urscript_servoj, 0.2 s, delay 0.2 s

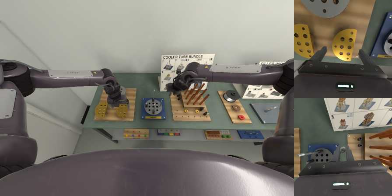R joints 97 42 -119 102 -49 -21 -36, 564 -179 1002, 44 2 -90, 4 -100 0, 17. L joints 92 37 -120 96 -60 -1 -33, 470 191 936, 0 0 -100, -2 -100 0, 106. Torso joints 863. Base. Head 0 56. Camera 128 0 1561, 55 0 -83, 0 -100 0
servoj([1.7006, 0.7247, -2.0853, 1.7779, -0.8627, -0.3691, -0.6328]) # right
rq_move(216) # right
servoj([1.6030, 0.6534, -2.1010, 1.6707, -1.0553, -0.0228, -0.5818]) # left
rq_move(9) # left
set_torso([0.863])
set_base([0.000, 0.000, 0.0000])
set_head([-0.0015, 0.9784])

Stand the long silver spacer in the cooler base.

servoj([1.7849, 0.7174, -2.0676, 1.9941, -0.8961, -0.3610, -0.6858]) # right
rq_move(234) # right
servoj([1.6012, 0.6520, -2.1016, 1.6685, -1.0538, -0.0233, -0.5826]) # left
set_base([0.000, 0.000, 0.0001])
